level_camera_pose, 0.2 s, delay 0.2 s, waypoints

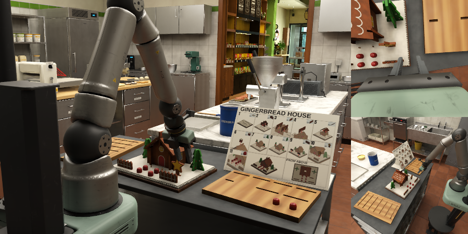R 37 400 1192, 23 92 32, 81 0 -59, 36. Base. Camera 525, 0 20 98, 100 -1 0
R509600548523592532581500441036 B500500500

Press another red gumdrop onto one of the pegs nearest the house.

R519600541520594528581500441036 B501500500
